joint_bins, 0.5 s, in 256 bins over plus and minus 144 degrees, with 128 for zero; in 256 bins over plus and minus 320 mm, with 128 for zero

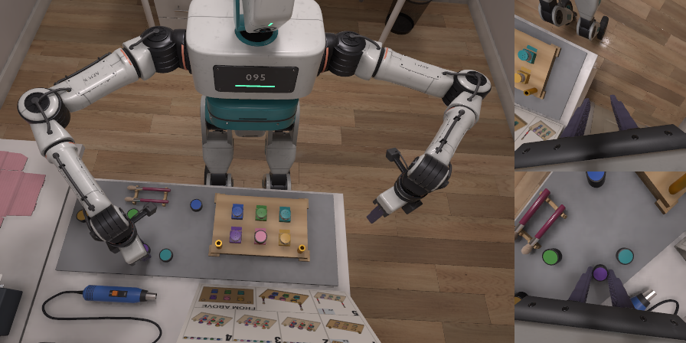R joints 92 54 -104 92 91 -77 -85, 493 -314 26, 0 0 -100, 84 55 0, 36. L joints 93 70 -86 109 93 -96 -111, 418 350 130, 0 0 -100, -50 87 0, 49. Torso joints 301. Base. Camera 706 -35 989, -43 5 -90, 2 100 5

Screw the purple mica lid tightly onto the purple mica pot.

133 123 130 131 131 122 115 56 128 128 128 128 128 128 128 97 128 128 128 128
